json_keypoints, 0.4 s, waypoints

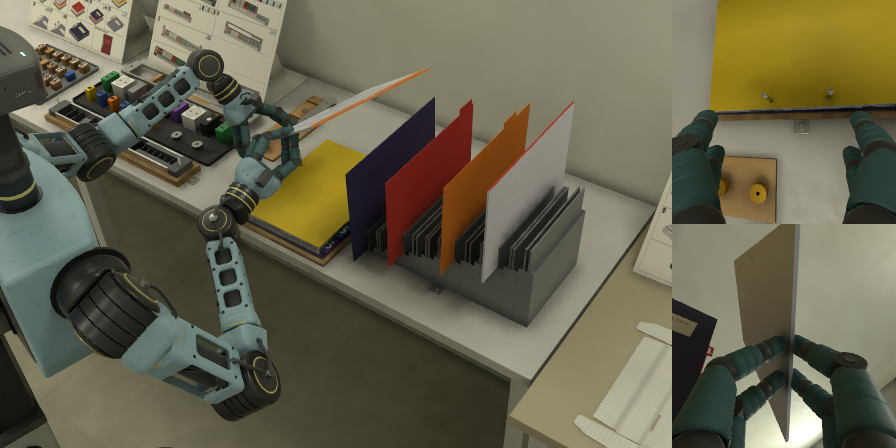R 548 43 271, 91 27 31, -41 52 75, 0, tips 18 -4 129, 19 9 131, -19 8 132, -19 -5 129. L 635 260 95, 32 -44 -84, -94 -23 -24, 112, tips 19 66 131, 19 -66 131, -19 -66 131, -19 66 131. Base. Camera -123 -1065 1211, 42 61 -67, 79 -62 -7
{"right": {"points": [438.5, 10.4, 233.7, 551.9, 38.0, 263.4, 543.7, 48.5, 278.3], "thumb": [18.5, -4.4, 128.5], "index": [18.6, 8.8, 131.0], "middle": [-18.6, 8.0, 131.7], "ring": [-18.6, -5.2, 129.1]}, "left": {"points": [595.9, 313.2, 195.6, 572.7, 244.7, 79.3, 696.8, 275.5, 111.0], "thumb": [18.6, 66.1, 131.0], "index": [18.6, -66.1, 131.1], "middle": [-18.6, -66.0, 131.1], "ring": [-18.6, 66.1, 131.0]}, "base": [0.0, 0.0, 0.000]}

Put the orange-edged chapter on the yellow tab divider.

{"right": {"points": [427.4, 40.9, 128.8, 538.5, 69.4, 165.5, 529.7, 73.2, 183.5], "thumb": [18.5, 16.0, 117.1], "index": [18.6, -28.9, 101.2], "middle": [-18.6, -31.2, 100.3], "ring": [-18.6, 27.0, 104.9]}, "left": {"points": [595.8, 313.1, 195.7, 572.5, 244.7, 79.4, 696.6, 275.4, 111.1]}, "base": [0.0, 0.1, 0.000]}
